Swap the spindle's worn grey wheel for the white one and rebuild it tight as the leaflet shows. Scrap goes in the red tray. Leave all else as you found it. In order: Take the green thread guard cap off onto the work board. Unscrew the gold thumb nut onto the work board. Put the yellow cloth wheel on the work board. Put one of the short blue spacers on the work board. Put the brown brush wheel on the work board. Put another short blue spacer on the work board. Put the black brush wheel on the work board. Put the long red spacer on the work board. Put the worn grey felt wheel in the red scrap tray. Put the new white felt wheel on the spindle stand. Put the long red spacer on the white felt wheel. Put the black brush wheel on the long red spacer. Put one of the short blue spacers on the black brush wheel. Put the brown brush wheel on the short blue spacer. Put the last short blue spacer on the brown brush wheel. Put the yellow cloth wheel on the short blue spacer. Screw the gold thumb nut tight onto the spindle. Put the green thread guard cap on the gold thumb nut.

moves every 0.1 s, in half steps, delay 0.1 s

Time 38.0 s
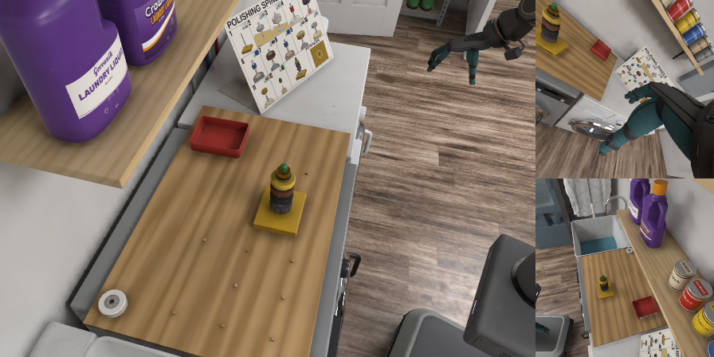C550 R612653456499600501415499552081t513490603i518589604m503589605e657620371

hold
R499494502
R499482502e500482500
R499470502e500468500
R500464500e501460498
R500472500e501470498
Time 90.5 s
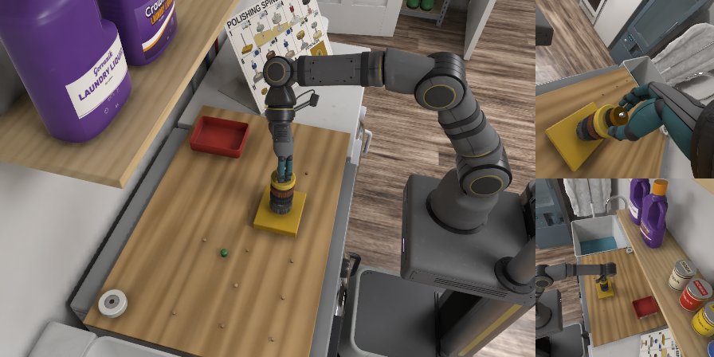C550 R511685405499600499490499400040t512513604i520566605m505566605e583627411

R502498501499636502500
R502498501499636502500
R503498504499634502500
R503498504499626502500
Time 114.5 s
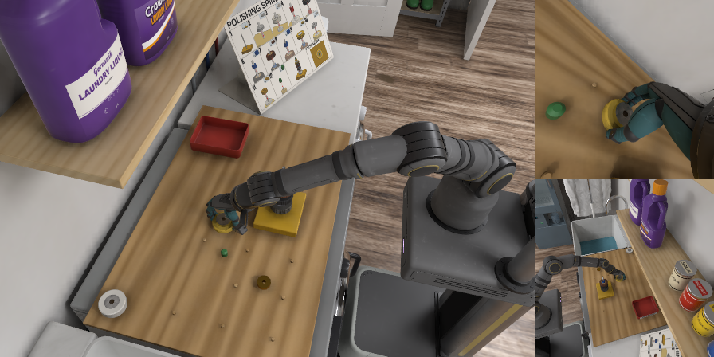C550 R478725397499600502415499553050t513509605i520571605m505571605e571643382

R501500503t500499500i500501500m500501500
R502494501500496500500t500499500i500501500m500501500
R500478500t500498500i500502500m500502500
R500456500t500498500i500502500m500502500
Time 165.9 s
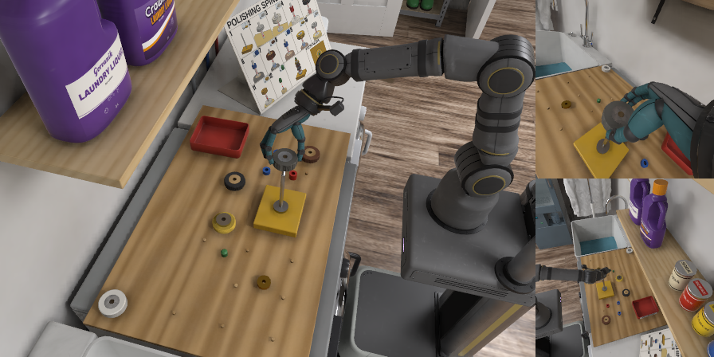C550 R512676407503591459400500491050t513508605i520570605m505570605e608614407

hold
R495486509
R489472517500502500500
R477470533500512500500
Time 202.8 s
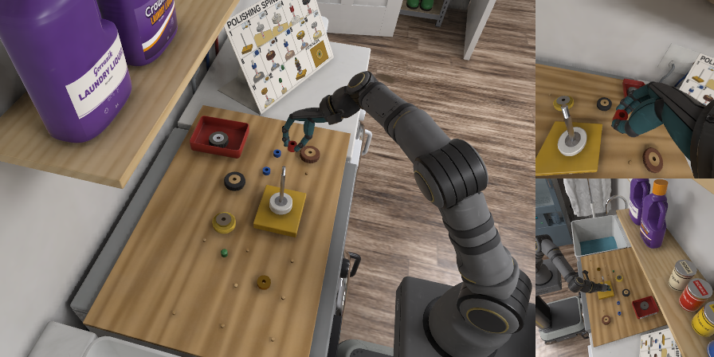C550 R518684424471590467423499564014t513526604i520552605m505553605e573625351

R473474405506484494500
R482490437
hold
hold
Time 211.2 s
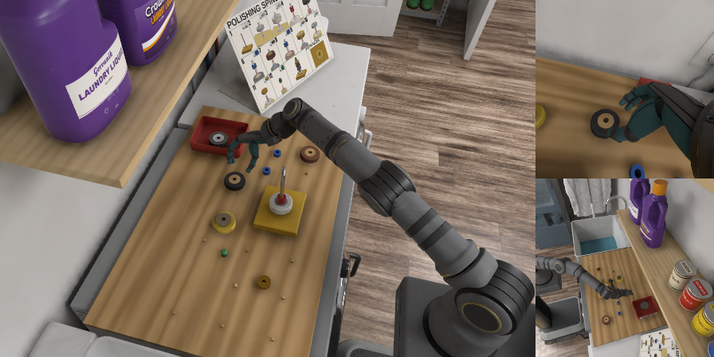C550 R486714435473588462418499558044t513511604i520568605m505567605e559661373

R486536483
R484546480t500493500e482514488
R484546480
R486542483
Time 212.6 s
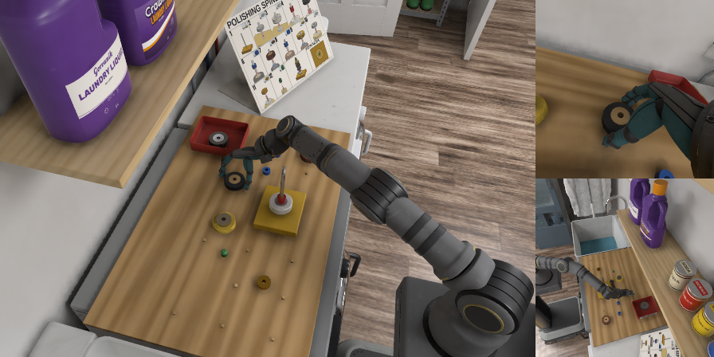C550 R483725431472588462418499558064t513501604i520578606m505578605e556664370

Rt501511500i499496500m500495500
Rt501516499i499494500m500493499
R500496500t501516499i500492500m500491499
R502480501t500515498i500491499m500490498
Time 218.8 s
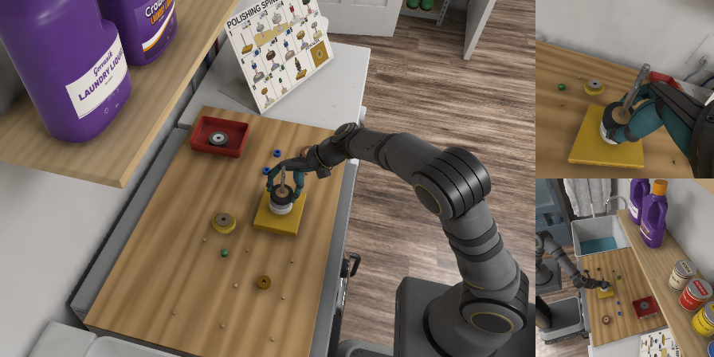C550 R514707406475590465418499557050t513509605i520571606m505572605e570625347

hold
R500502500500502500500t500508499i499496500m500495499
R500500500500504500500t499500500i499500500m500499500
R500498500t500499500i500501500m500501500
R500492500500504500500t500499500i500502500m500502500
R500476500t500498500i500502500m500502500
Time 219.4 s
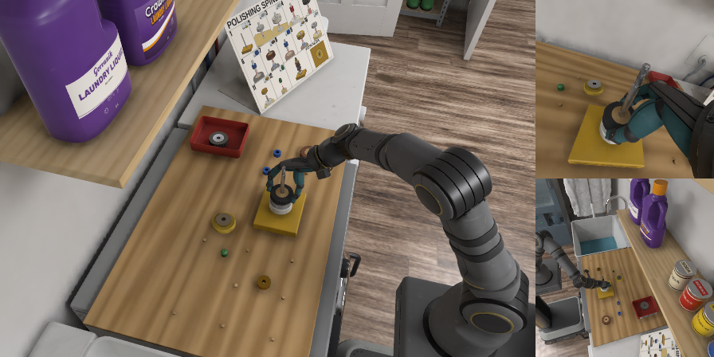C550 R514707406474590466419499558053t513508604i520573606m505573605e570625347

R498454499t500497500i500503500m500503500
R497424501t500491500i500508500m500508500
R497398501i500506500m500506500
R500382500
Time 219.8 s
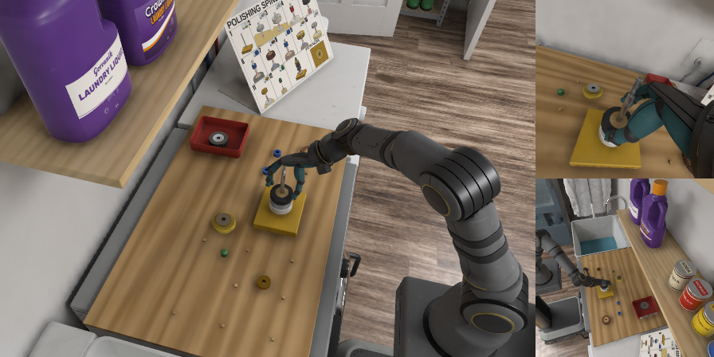C550 R514702406474590466419499559060t513504605i520577606m505577605e573623345

R502382501
R503398504
R500422512
R496452532501502498500
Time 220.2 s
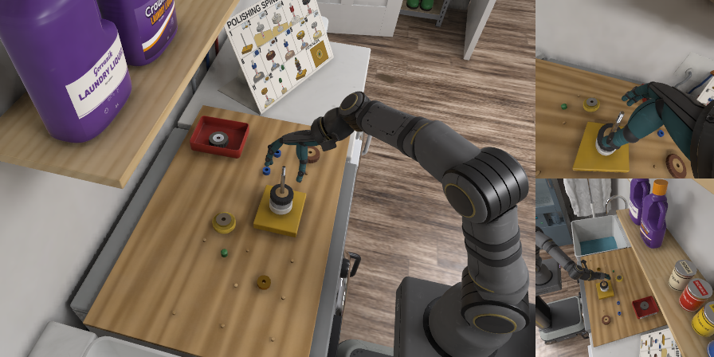C550 R514684406474590466419499559070t513498604i520580606m505580605e579619341

R490478559504502497500
R483502593506502494500
R475522619508502493500e428568577
R473548631508502493500e428588593
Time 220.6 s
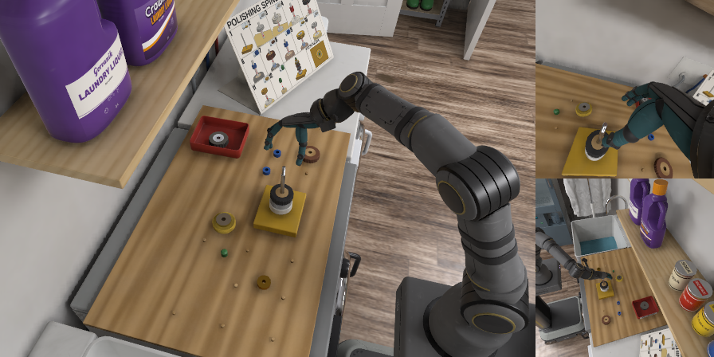C550 R513678414475591468420499560070t513498604i520580606m505580605e575622345

R472572629510504494500
R476598614
R480618594505502498500
R485634569
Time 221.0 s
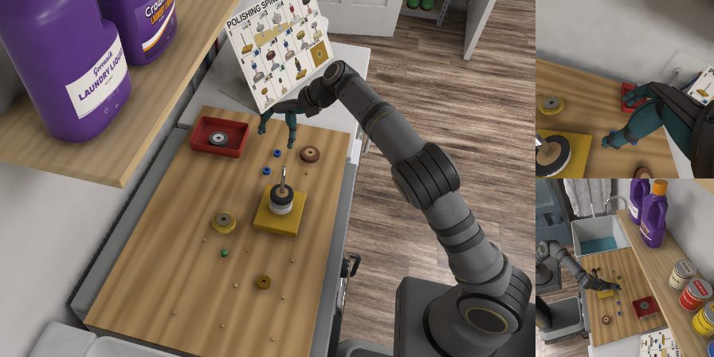C550 R509687434479594472421500561070t513498604i520580606m505580605e565636360

R490640547
R494622527
R499594513
R502558505
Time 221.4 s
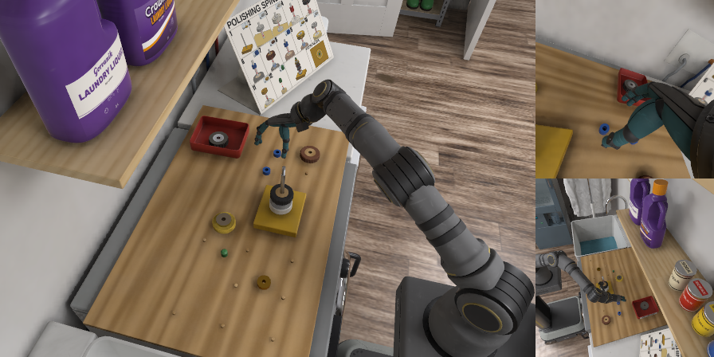C550 R507708443479594473421500561070t513498604i520580606m505580605e563649370

hold
hold
hold
R500500500
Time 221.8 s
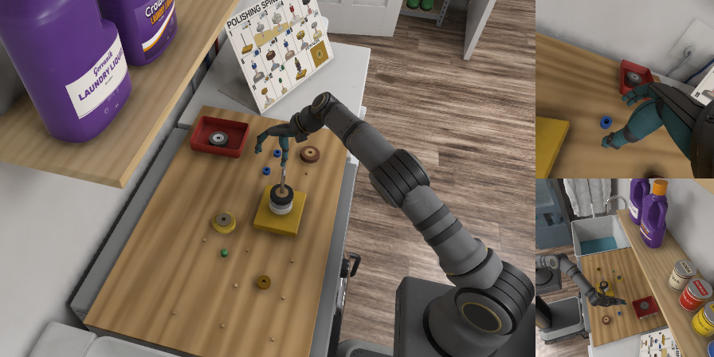C550 R507715444478594473421499561070t513498604i520580606m505580605e563651371

hold
R500502500t500503500i500498500m500497500
R497510496t500509500i500493500m500492500
R495522493t500512500i500489500m500488500
R490536490t500512500i500489500m500488500
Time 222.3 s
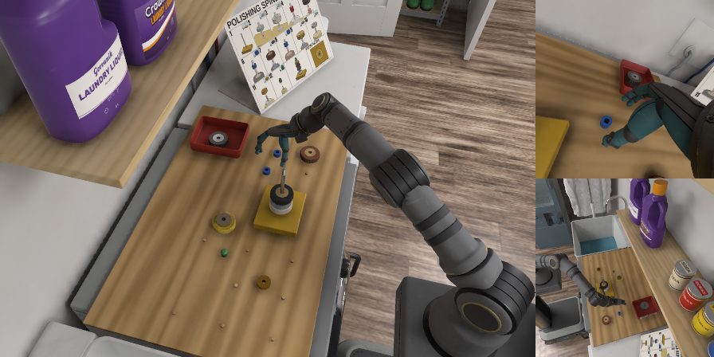C550 R507716444478594473421499561064t513501605i520578606m505578605e563652371

R486546488t500501500i500501500m500499500
R487548486t500506500i499499500m500497500e486518497
R489542487t500501500i500497500m500497500
R493528492t500504500i500497500
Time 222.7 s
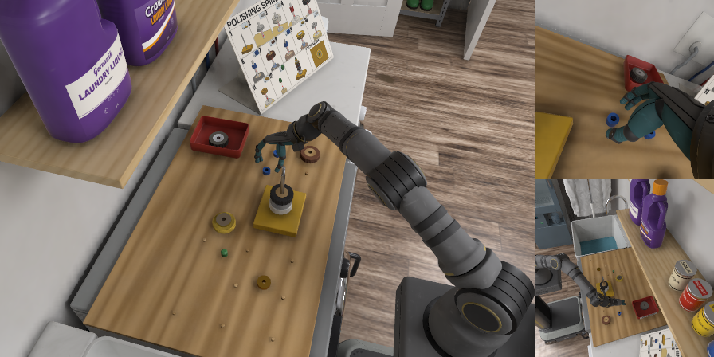C550 R505721442478594473421499561048t513509605i520571606m505569605e561654371

Ri500496500
Rt500503500i500499500m500498500
R499506497t500509499i499495499m500495499
Rt501515497i499492498m500492498
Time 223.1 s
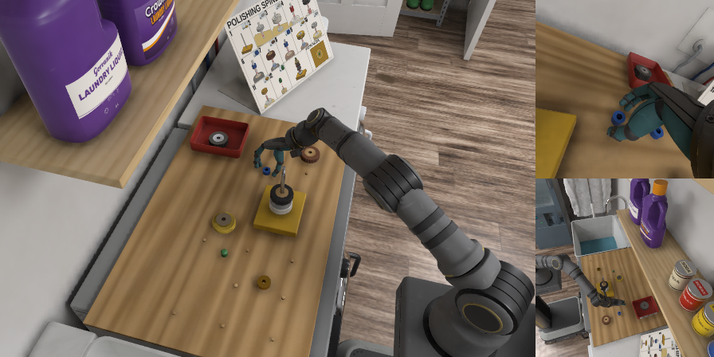C550 R504725441478594474421499561041t513513605i520567606m506566605e560655371

Rt500499500i500499500m500500501
Rt499498500i501499500m500500501
Rt499499502i501495501m500496502
Rt500506500i500488500m500490501
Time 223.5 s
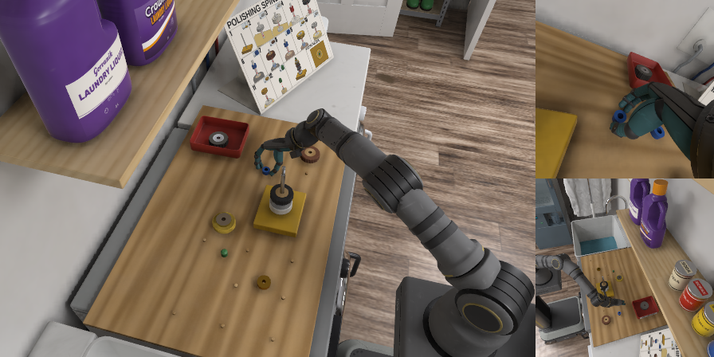C550 R504725441478594474421499561031t513519604i520563605m506562604e560655370

Rt500501500i500499500m499500501
Rt500507498i499498499m499497499
Rt501511498i499497499m499496499
Rt501513497i499494499m499494499
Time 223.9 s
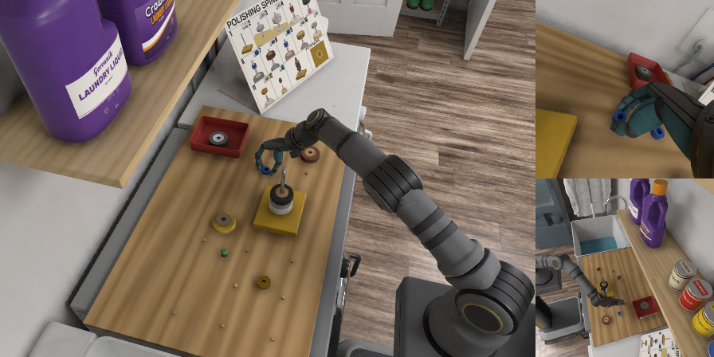C550 R504725441478594474421499561023t513522604i520558605m506558604e560655370

hold
Ri500495499m500494499
Rt500507498
R502502501
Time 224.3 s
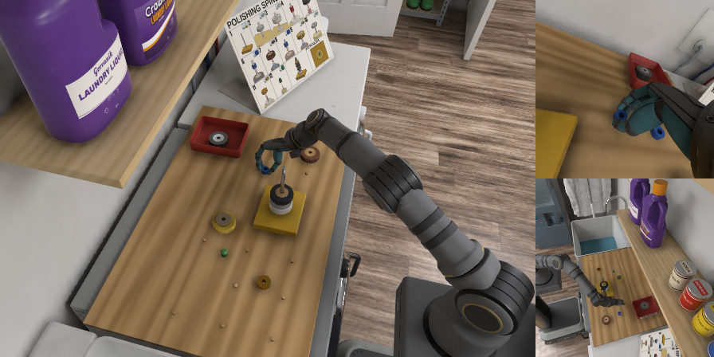C550 R504725441478594474421499561015t513528603i520555605m505556604e560655370

R503486499t500508498
R503462499
R501422498t500507498
R501386498t500505499i499498500m500496499
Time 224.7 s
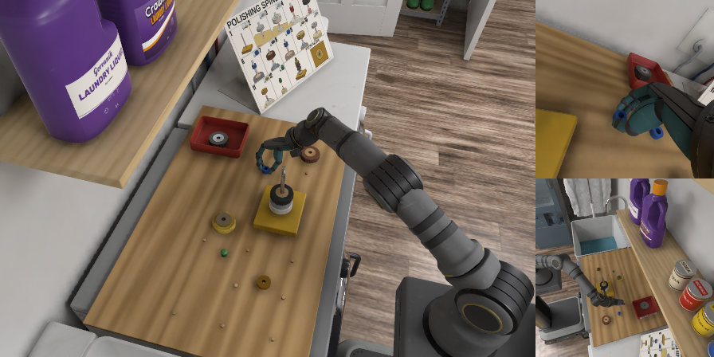C550 R504723441478594473421499561015t513527604i520554605m506556605e560654370

R502358492
R504344484
R511344463i500497499e515428451
R515354440501498498500
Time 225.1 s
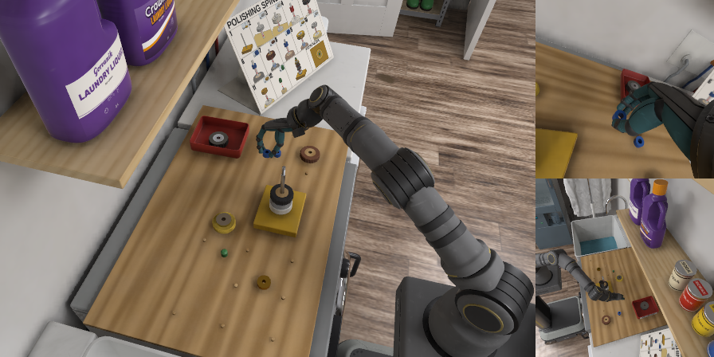C550 R505704440478594473421499561016t513527604i520555605m506556605e563645367

R524374408504496497500
R530398384507494495500t500508497
R533430370507492495500t500510497i499497499m499495498
R534458368507492492500
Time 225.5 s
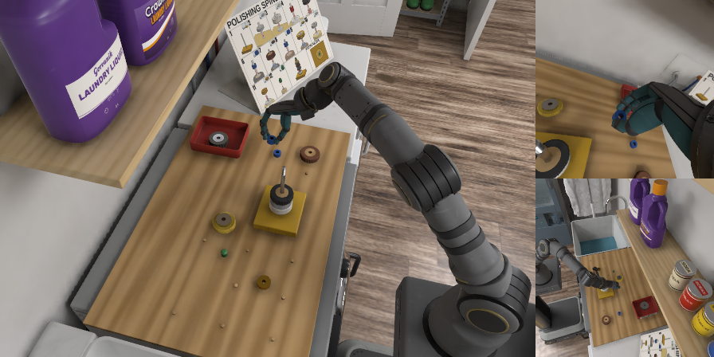C550 R507685431479594475420499560016t513526604i520554605m506555605e566631353

R531480387504492493500t500510497i499495499m500494498
R523494412503494495500m500494498
R514500446
R507502472
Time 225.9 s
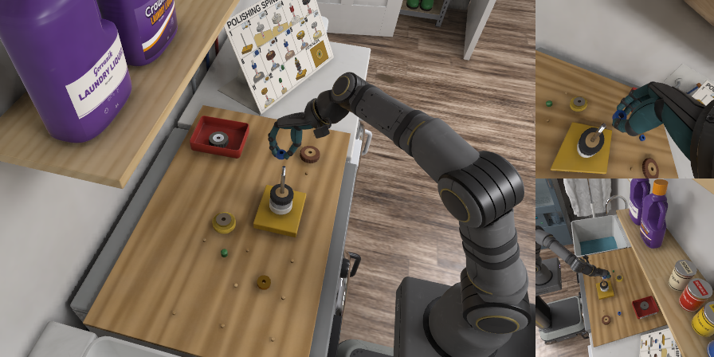C550 R513677410483596478418498557015t513527604i520554605m505555605e578619339

Rt500506499i500497499m500496499
hold
hold
Rt500507498
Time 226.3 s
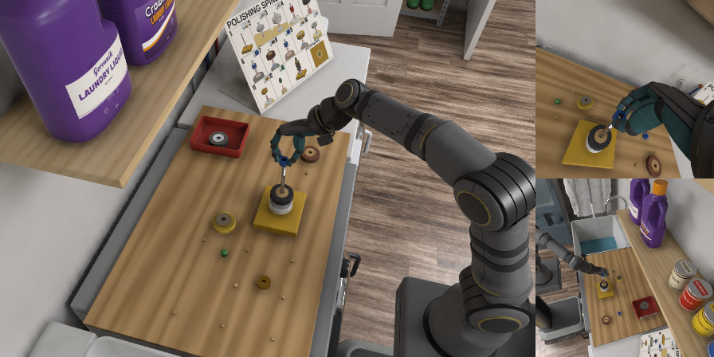C550 R513677406484596478418499557015t513527604i520554605m505555605e581618337

hold
hold
R500506500504500497500
R501512498509500496500
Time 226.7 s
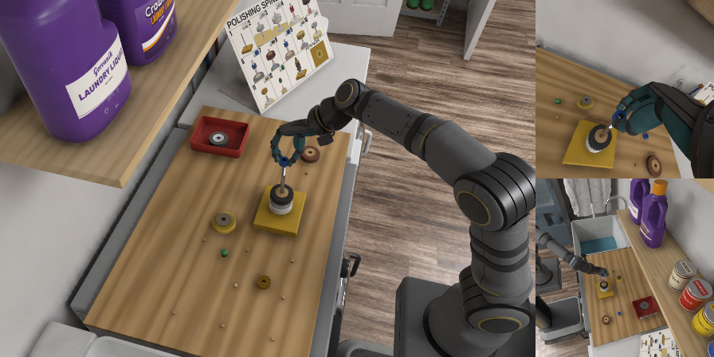C550 R514677406484596478418499557015t513527604i520554605m505555605e581618337

hold
hold
hold
R499502502
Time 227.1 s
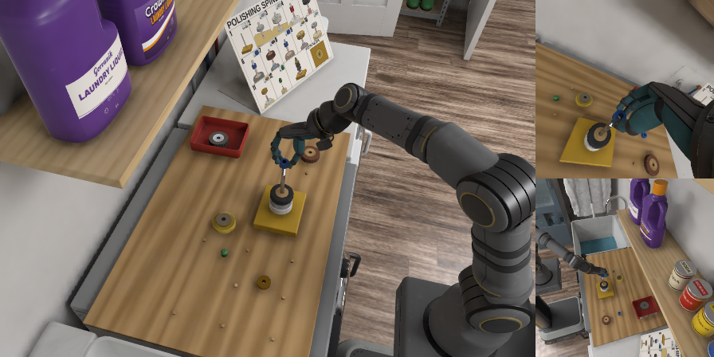C550 R514679406485597482418498557015t513527604i520554605m505555605e582617336

hold
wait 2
R500504500
R498508499
R498512499
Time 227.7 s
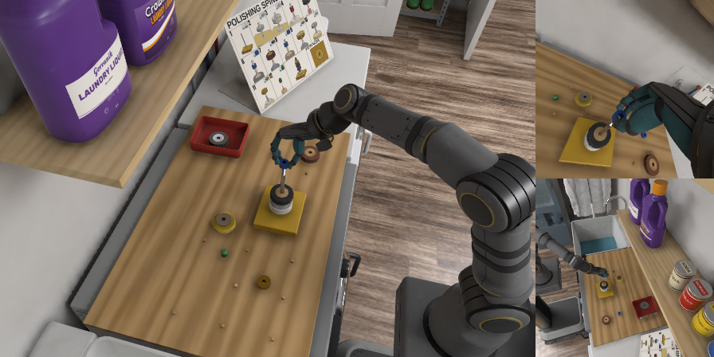C550 R514679406486597482418498557015t513527604i520554605m505555605e581617336

R499514502
R499510502
hold
hold
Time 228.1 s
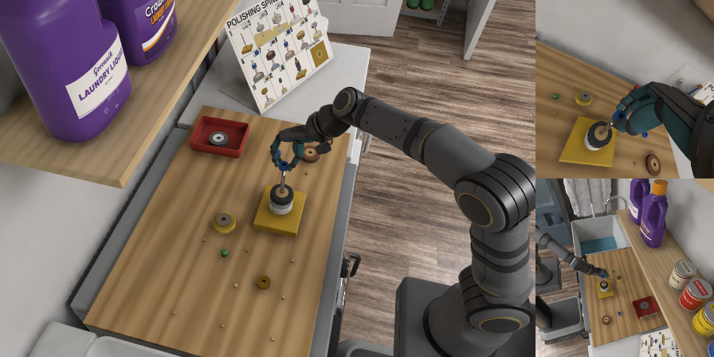C550 R514681406486597482418498557015t513527604i520554605m505555605e581617337

hold
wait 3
R498516499
R498536499
R497560501e477508504
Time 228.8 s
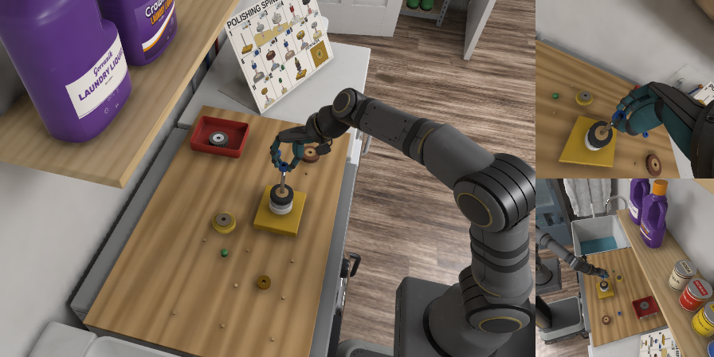C550 R514682406486597482418498557015t513527604i520554605m505555605e581618337

R498576504e470514509
R500588504e465518513
R500594504t501509497i499498499
R500582504t501508498i499499500
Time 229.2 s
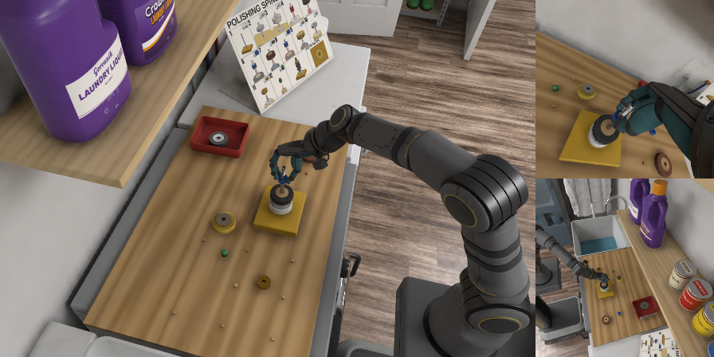C550 R513694406486597482417498556015t513526604i520553605m505554605e577619338

R501560503
R501536503t501509498
Rt500510497i499497499m500497498
Rt500511496m500496498
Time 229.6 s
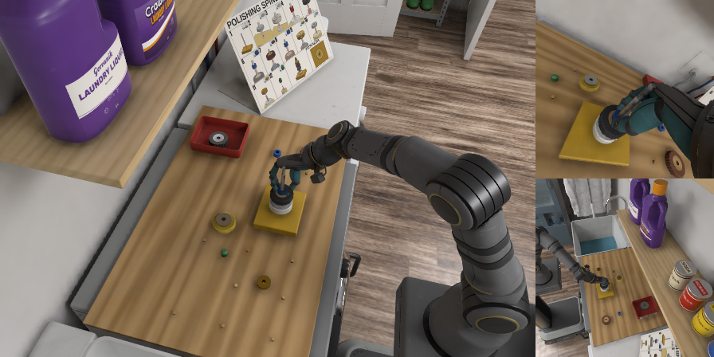C550 R514703406485597482418498556015t514526604i520554605m505554604e573622340

Rt499512496i499496499
R499504502
hold
Rt499508498i500497500m500497500
R499504502500502500500t500503499i500499500m500499500
R499502502500504500500t500499500i500501500m500501500
R500500500500506500500t500499500i500502500m500502500
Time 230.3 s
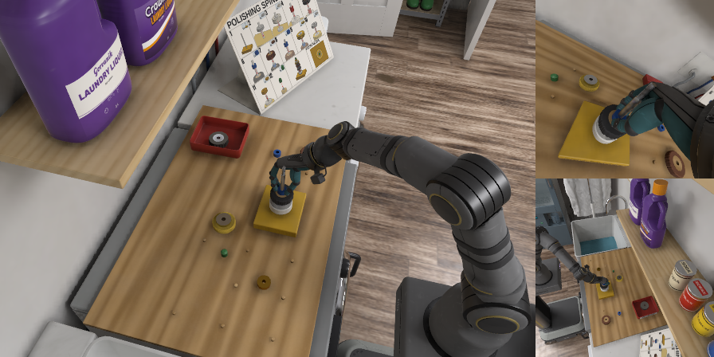C550 R514703406485597482418498557015t514526604i520554605m505553604e573622340

R500494500t500499500i500502500m500503500
R500476500t500498500i500503500m500503500
R500454500t499493500i500506500m500506501
R500420500t499488500i500510500m500511501
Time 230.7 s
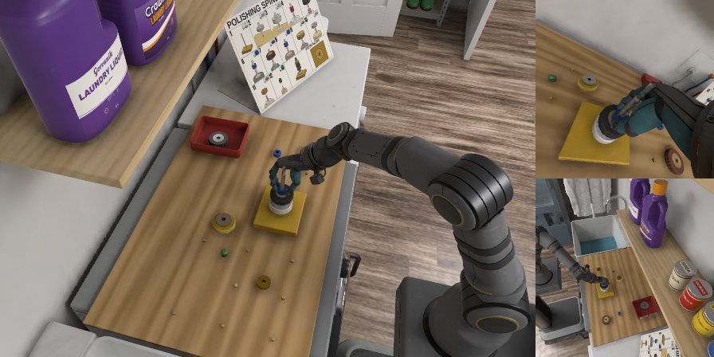C550 R514703406485597483419498559019t515524604i520556605m505556603e574621340

R501394503i500509500m500509501
R500386500t499493500m500506501
R501394503
R505418512498502499500i500501500
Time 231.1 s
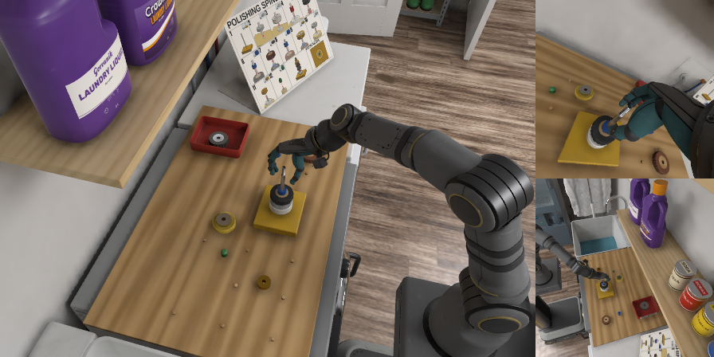C550 R514688406485597483419497559040t513513604i520566605m505566605e579618337

R512444525497504501500m500501500
R527470551494508503500
R540486577492512507500
R555496611488516509500e458530559
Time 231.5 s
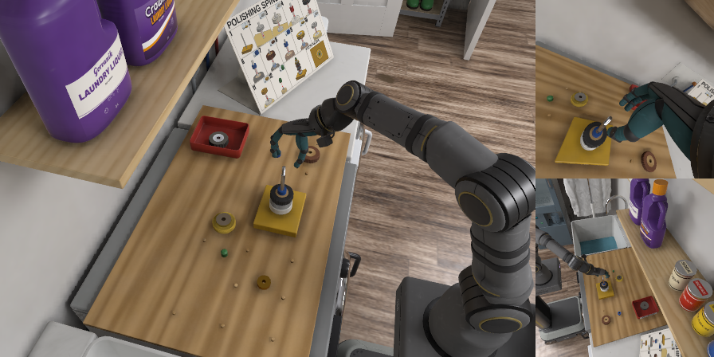C550 R515678410484597482420498560042t513512604i520567605m505567605e581618337

R569502636486518513500e454544584
R575510649482522515500
R576522652481524517500
R571546644481526517500
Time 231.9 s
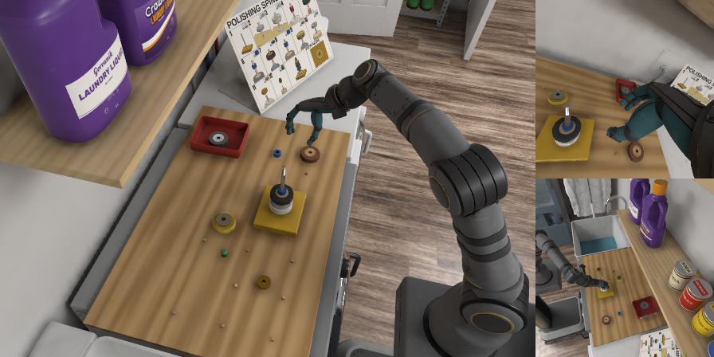C550 R525677428476594477426498568043t513512604i520567605m505567605e574623348

R565570634483524518500
R556598613488518514500
R547620592
R534636567
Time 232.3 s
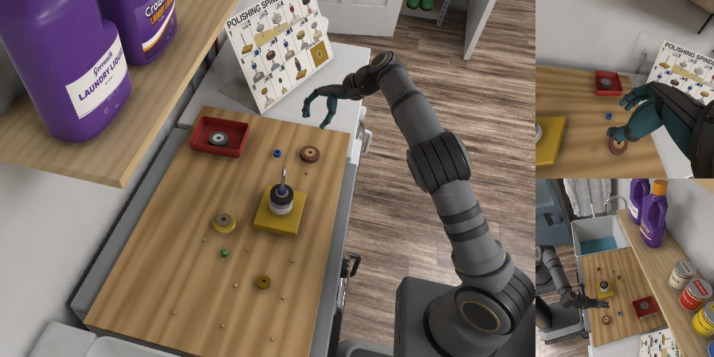C550 R535686450465589471435500576043t513512604i520567605m505567605e574636368

R521640544e501576556
R512622525
R505596512
R504558505
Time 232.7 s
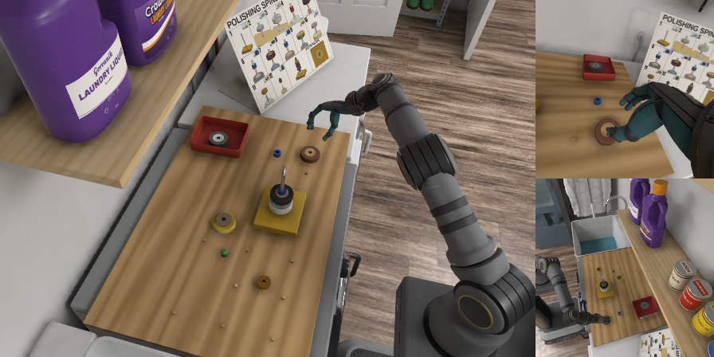C550 R539707459463588470437500577043t513512604i520567605m505567605e575648378

R502530501
hold
hold
hold
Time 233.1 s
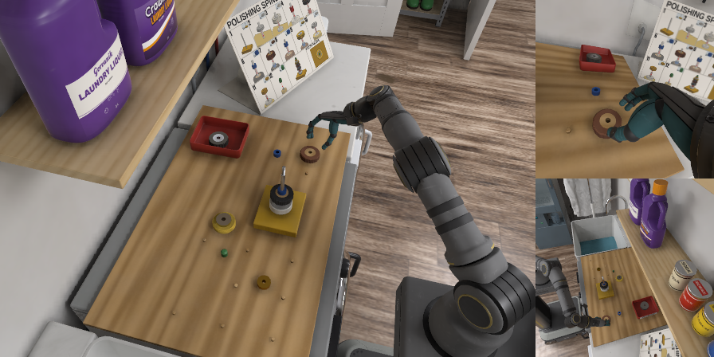C550 R540715459463588471437499578043t513512604i520567605m505567605e575651380

hold
R490518497t500494500i500506500m500505500
R483536493t500489500i500511500m500511500
R477552487t500487500i500513500m500513500
R477554483
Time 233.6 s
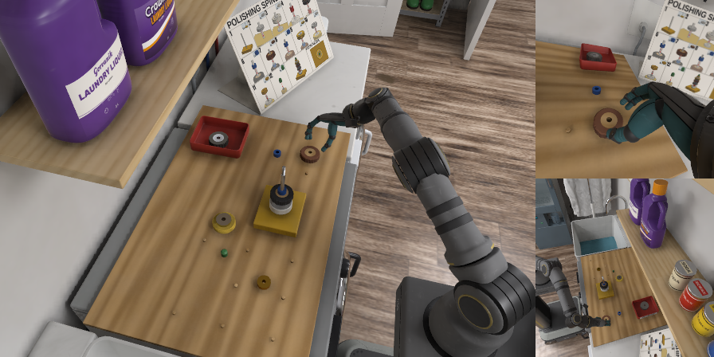C550 R539717459463588471437499578052t513507604i520572605m505572605e574652380

R484540487
R491524491
hold
hold
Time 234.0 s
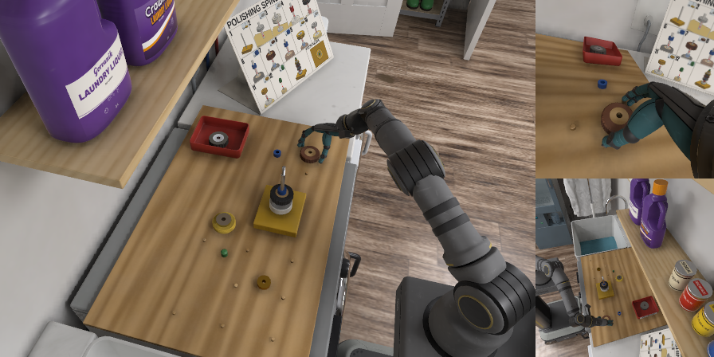C550 R536724457463588471437499578070t513498604i520580605m505581605e573654380

hold
hold
Rt500507500i500495500m500494500
Rt500512500i500489500m500488500
Rt500504500i500499500m500498500
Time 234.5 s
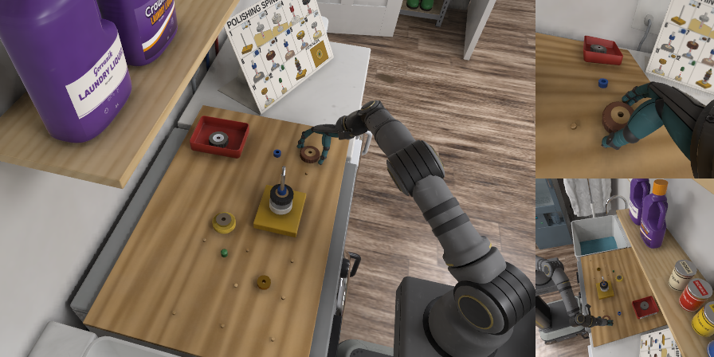C550 R536725457463588471437499578068t513499604i520580605m505580605e573654380

Rt500509500i500496500m500496500
Rt500503500i500497500m500496500
Rt500504500i500496500m500495500
Rt499500500i500501500m500499500
Rt500508500i500499500m500498500
Rt500515499i500495500m500495499
Rt501518498i499492500m500492499
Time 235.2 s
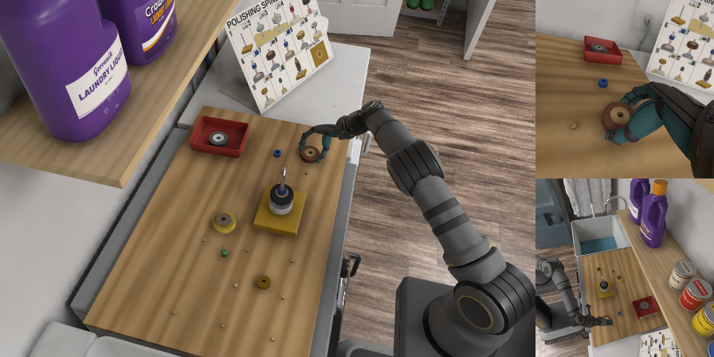C550 R536725457463588471437499578052t513508605i520573606m505573605e573654380

R499488502
R499470502t501517498i499491500m500490499
R500438500
R497402496
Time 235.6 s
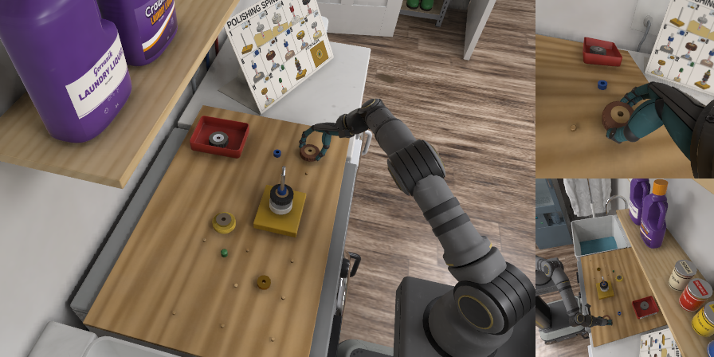C550 R536722457463588471437499578050t513510605i520572606m505572605e573653379

R497370489e500444468
R495348481e500436459
R487340465
R475340445
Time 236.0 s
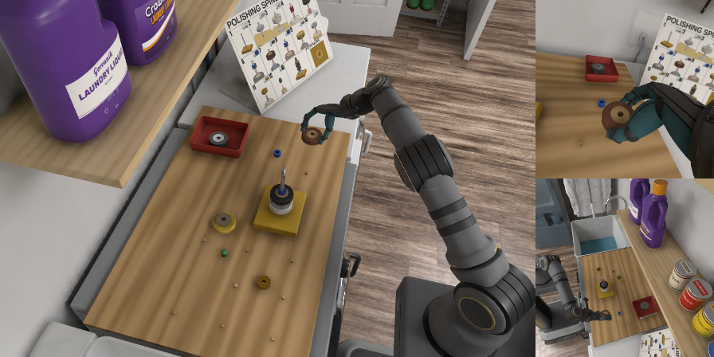C550 R536702455463588471437499578050t513510605i520572606m505572605e573645375

R462354424500494500500
R453374403501484498500
R446400383501476498500
R440424364502470496500
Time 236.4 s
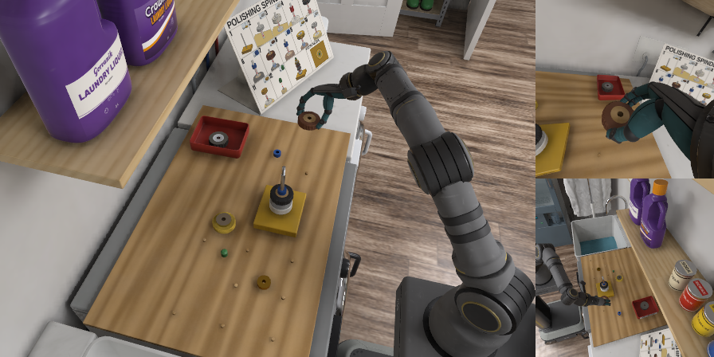C550 R530680443465589471434499575050t513510605i520572606m505572605e573633364

R438450356502470496500e515442408
R437472358502472496500e519452412
R443490372502474496500
R449502390501478498500
